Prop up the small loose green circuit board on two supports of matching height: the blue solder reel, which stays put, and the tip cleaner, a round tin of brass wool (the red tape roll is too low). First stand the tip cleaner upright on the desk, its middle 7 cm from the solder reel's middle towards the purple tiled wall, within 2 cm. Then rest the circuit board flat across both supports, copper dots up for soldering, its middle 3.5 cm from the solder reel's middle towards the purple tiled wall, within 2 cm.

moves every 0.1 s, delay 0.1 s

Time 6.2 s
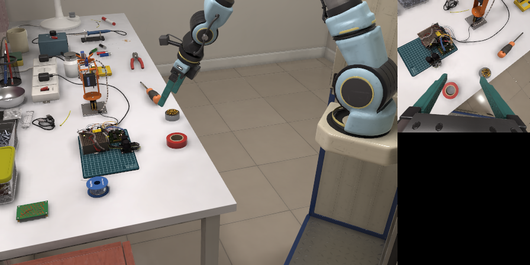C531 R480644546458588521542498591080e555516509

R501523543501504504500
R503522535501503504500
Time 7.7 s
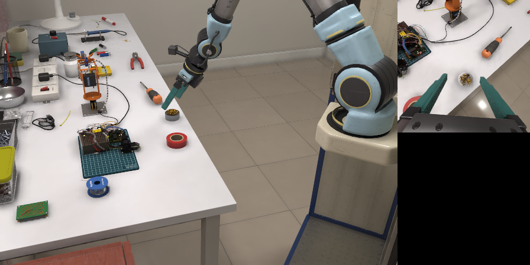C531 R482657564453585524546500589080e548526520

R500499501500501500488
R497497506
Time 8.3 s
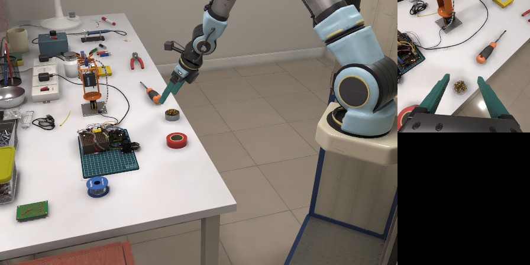C531 R478656572454585526550500587068e549528524

R480503538500502501500
R483504534500502501500
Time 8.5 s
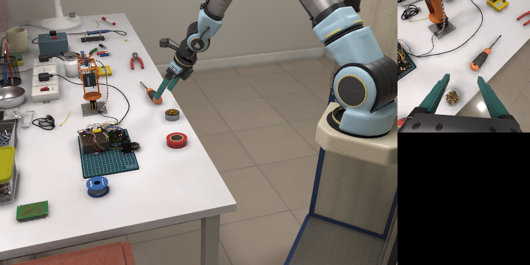C531 R474657580454585527551500586068e550532530

R485503528501502501500
R490504520501502501500
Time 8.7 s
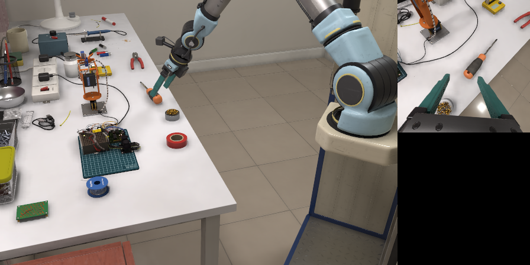C531 R469658589454584528552500585068e551539539

R494504512
R497502506
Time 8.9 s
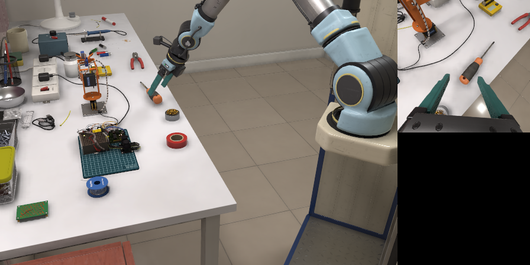C531 R468659591454584529553500585068e551540540

R499501502
hold
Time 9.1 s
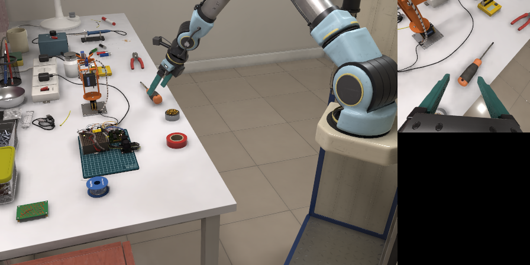C531 R468659592454584529553500585068e551542541

hold
hold
R504496494500501500500
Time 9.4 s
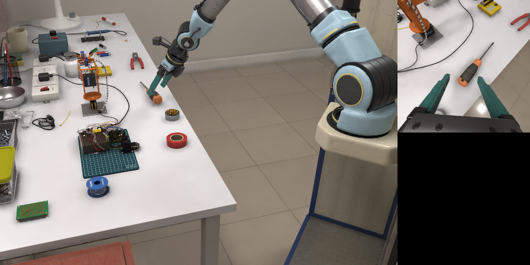C531 R468659592454584529553500585068e550542541

R508494487
R513495478499500499500
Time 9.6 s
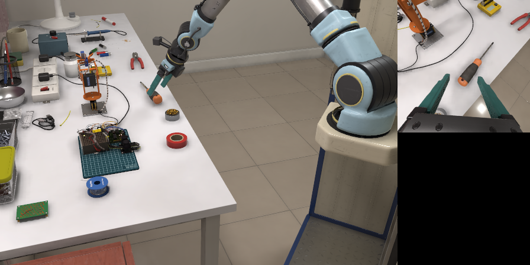C531 R468659591454584529554500584068e550541540

R517497471
R519498466
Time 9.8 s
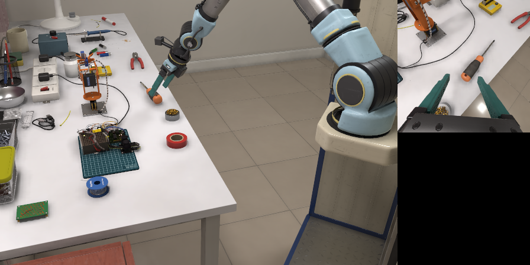C531 R472658585455584529554500584068e549535533

R519500465
R518501469500500499500
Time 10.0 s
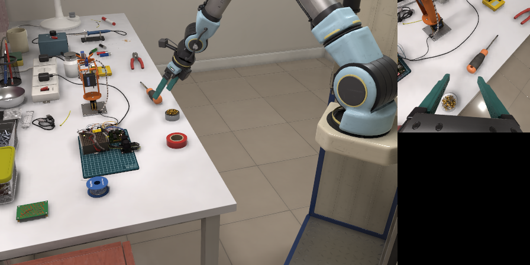C531 R474657579455584529554500584068e548533529

R515502475
R510503483
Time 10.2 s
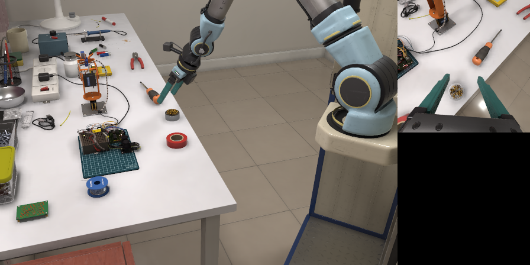C531 R478658572455584529554500584068e545529522

R507504489
R504502495
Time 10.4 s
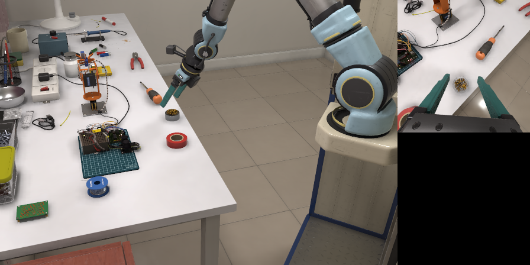C531 R480659568455585529554500584068e543528518

R502501498
hold
